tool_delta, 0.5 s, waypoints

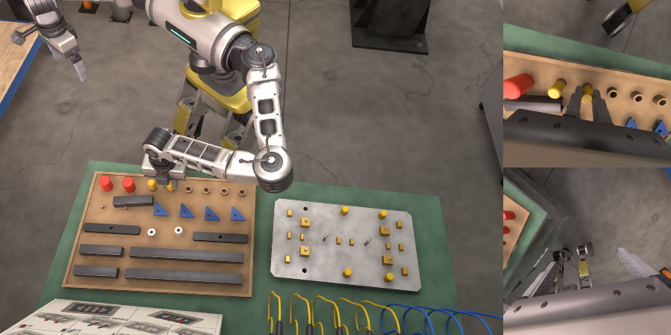R -461 806 804, 0 100 0, -75 0 66, 110. L -179 988 534, 0 100 0, 100 0 -9, 19. Base. Camera 1032, 5 85 52, 100 -6 0

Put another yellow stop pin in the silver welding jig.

L498505470500500500481 B500500500
